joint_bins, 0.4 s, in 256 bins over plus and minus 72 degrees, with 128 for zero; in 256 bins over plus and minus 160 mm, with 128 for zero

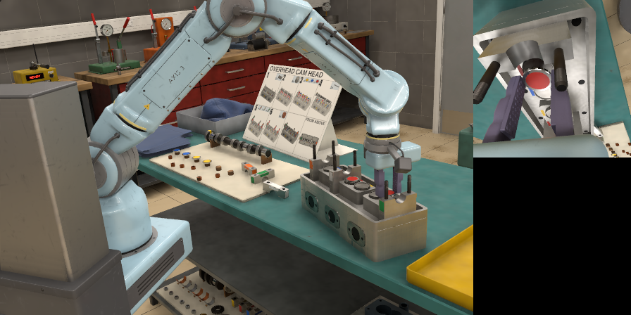R joints 78 41 14 93 -27 55 -115, 263 -515 131, 0 0 -100, -67 74 0, 29. Torso joints 505. Base. Camera -688 -627 535, 87 39 -32, 38 -92 -9

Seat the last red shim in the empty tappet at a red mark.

128 129 128 128 128 127 128 2 128 128 128 128
